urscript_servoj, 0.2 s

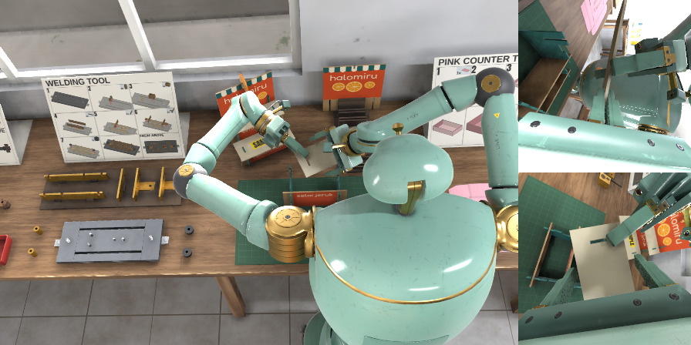R joints 123 2 -112 114 -124 42 -2, 380 152 225, 26 57 -78, 78 36 52, 97. L joints 79 58 -79 92 -66 114 -54, 384 204 235, -59 -75 -30, -31 -13 94, 4. Torso joints 312. Base. Camera -429 197 1507, 51 9 -86, 1 -100 -10
servoj([2.1482, 0.0375, -1.9474, 1.9960, -2.1717, 0.7400, -0.0351]) # right
rq_move(31) # right
servoj([1.3719, 1.0123, -1.3860, 1.5976, -1.1565, 1.9948, -0.9477]) # left
rq_move(247) # left
set_torso([0.312])
set_base([0.000, 0.000, 0.0000])

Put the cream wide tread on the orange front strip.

servoj([2.1467, 0.0400, -1.9495, 1.9932, -2.1623, 0.7307, -0.0492]) # right
rq_move(96) # right
rq_move(255) # left
set_base([0.000, 0.000, 0.0001])
